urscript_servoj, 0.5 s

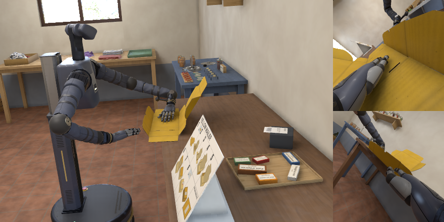R joints -24 71 -46 131 98 28 -65, 291 -172 739, 43 32 -84, 68 50 54, 40, tips 59 94 70, 27 144 97, 4 155 101, -18 145 97, -40 123 85. L joints 55 31 -67 57 120 -76 -97, 541 128 738, -7 -30 -95, 25 92 -31, 30, tips 56 -104 74, 26 -144 97, 5 -154 101, -18 -145 97, -40 -123 85. Torso joints 631. Base. Camera 457 -2010 1517, 4 95 -31, 100 -6 -6
servoj([-0.4262, 1.2473, -0.7993, 2.2852, 1.7176, 0.4909, -1.1319]) # right
rq_move(149) # right
set_thumb([0.059, 0.094, 0.070]) # right
set_index([0.027, 0.144, 0.097]) # right
set_middle([0.004, 0.155, 0.101]) # right
set_ring([-0.018, 0.145, 0.097]) # right
set_little([-0.040, 0.123, 0.085]) # right
servoj([0.9592, 0.5433, -1.1696, 0.9970, 2.0958, -1.3237, -1.6911]) # left
rq_move(174) # left
set_thumb([0.056, -0.104, 0.074]) # left
set_index([0.026, -0.144, 0.097]) # left
set_middle([0.005, -0.154, 0.101]) # left
set_ring([-0.018, -0.145, 0.097]) # left
set_little([-0.040, -0.123, 0.085]) # left
set_torso([0.631])
set_base([0.000, 0.000, 0.0000])

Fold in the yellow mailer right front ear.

servoj([-0.1417, 1.2032, -0.9560, 2.2782, 2.2185, 0.3851, -1.5595]) # right
rq_move(151) # right
set_middle([0.004, 0.156, 0.099]) # right
servoj([0.9771, 0.5466, -1.2191, 1.0061, 2.0943, -1.2988, -1.6830]) # left
rq_move(214) # left
set_index([0.027, -0.141, 0.099]) # left
set_middle([0.006, -0.144, 0.111]) # left
set_ring([-0.017, -0.143, 0.100]) # left
set_little([-0.040, -0.124, 0.085]) # left
set_base([0.000, 0.000, -0.0001])
